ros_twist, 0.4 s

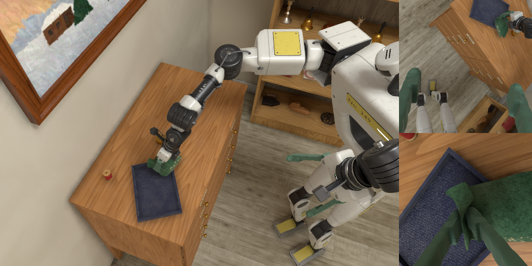R 773 -329 69, 38 -12 -92, -76 -61 -23, 4. L 513 140 536, 18 -42 -89, -9 -91 41, 124. Camera 894 368 1242, -24 -54 -81, -91 41 0

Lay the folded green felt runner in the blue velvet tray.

right_twist: {linear: {x: 0.087, y: 0.081, z: -0.016}, angular: {x: -0.02, y: -0.12, z: 0.43}}
right_gripper: {position: 0.000}
left_twist: {linear: {x: 0.000, y: 0.000, z: 0.000}, angular: {x: 0.00, y: 0.00, z: 0.00}}
left_gripper: {position: 0.124}
